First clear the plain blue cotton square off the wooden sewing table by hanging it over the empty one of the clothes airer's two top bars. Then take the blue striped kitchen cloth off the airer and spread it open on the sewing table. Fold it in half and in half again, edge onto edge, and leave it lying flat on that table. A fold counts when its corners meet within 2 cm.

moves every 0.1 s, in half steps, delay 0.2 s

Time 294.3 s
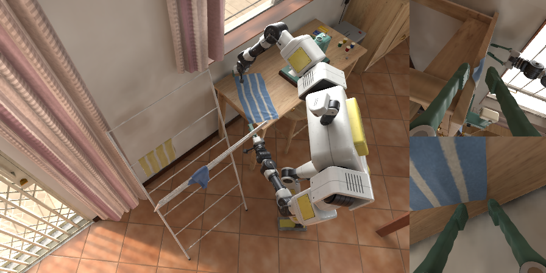C559 R546902629491587548402500481037e588768578 L562911519478513597480402509030e600883372

R496522502 L496500528e495492530
R499522502 L495504530e496492533
R499516502 L495502530498500499497
L494502529
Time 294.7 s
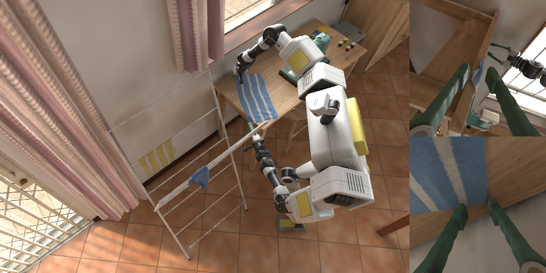C559 R545906630491588547402500481037e586772578 L561912524478513597480402509030e596880377

L495500523e490490524
L497502512500500500500
hold
hold
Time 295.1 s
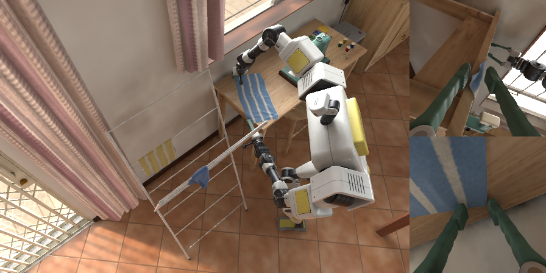C559 R545906630491587548402500481037e586773578 L560912529478514597480402509027e594878383

hold
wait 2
R500508500500500500463 L500500500500500500473
R500510500
hold
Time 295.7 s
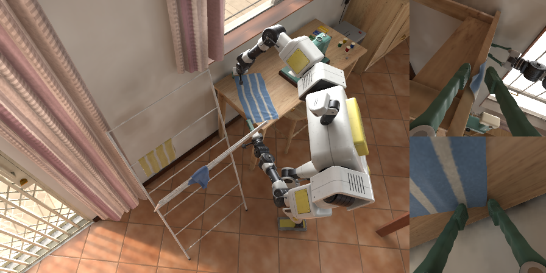C559 R545906630491587548402500481037e586773577 L560912529478514597480402509027e594879382

R498510499
hold
hold
R498506499499500502500
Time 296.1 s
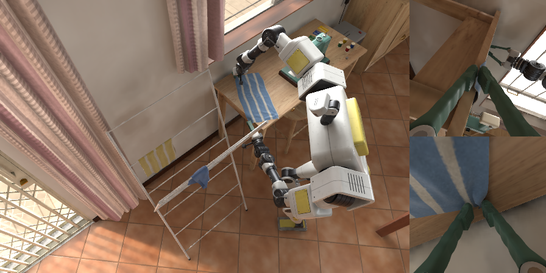C559 R545907630492587548402501481002e585773577 L560912529478514597480402509002e594879382

hold
hold
hold
hold
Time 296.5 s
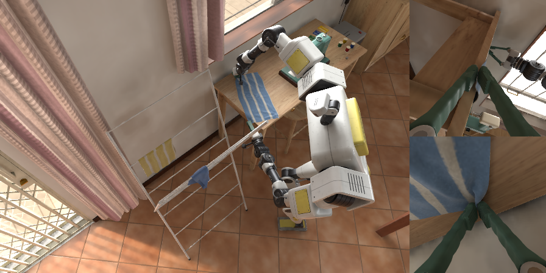C559 R545907630491587548402500481002e586773578 L560912529478514597480402509002e594879382

L499502502
hold
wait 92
R501500498 L499490502496502514500
R501492498 L501480503494506529500
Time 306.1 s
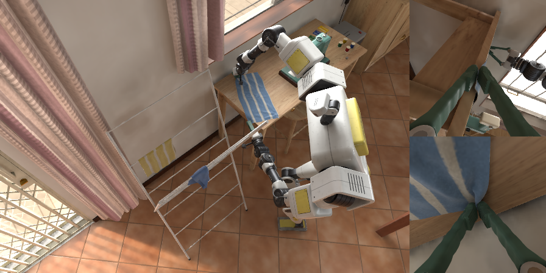C559 R545907630491587548402500481002e586773578 L560912529478514597480402509002e594879383

R502488501 L502476501492506535500
R502484501 L503476499492506535500
R503482499 L504476500490506534500e469488493
R504484500 L506474501490508534500
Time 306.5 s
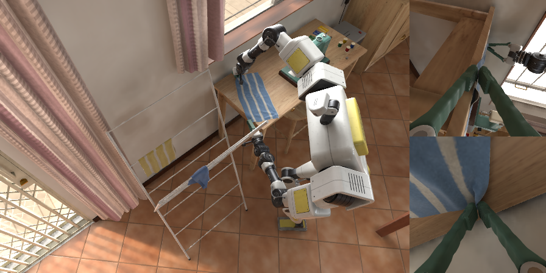C559 R545905630491587548402500481002e587771578 L561908529479514597501401515002e590877381

R504486500 L506476501490508534500
R504486500 L508478503492508535500
R506484501 L512474503494508536500
R511484502 L518474504494508536500
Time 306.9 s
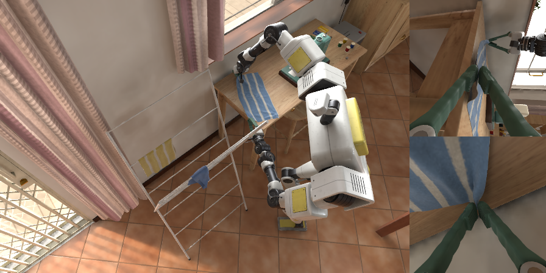C559 R546902630491587548402500481002e588769578 L562903529480516597524405520002e585875380

R515484502 L523474505494508536500e474486500
R517486503 L527474505494508536500
R517488503 L529478506492508535500
R518488504 L531480507492510535500
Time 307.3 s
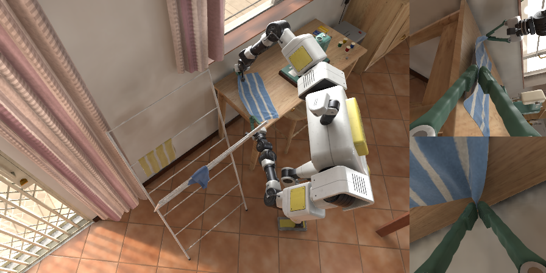C559 R549898630491587548402500481002e592765580 L566897530482515597553418523002e579872379

R518488504 L531480507494510536500
R519490503 L529482506494510536500e478482509
R519490503 L531484507494510536500e475480513
R518492504 L532486509494512536500
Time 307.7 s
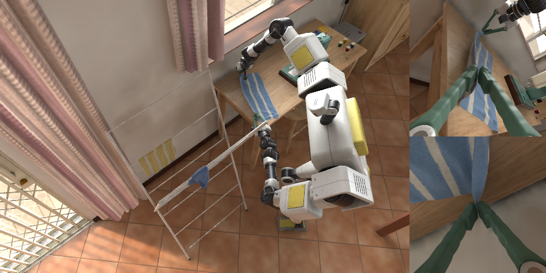C559 R553896631491587548402500481002e596762581 L573893532484516598575437522002e575869381

R518492504 L535488508494512536500
R521494504 L535488508494510536500
R521496504 L532492509494510536500
R521498504 L532496509494510536500e486480519
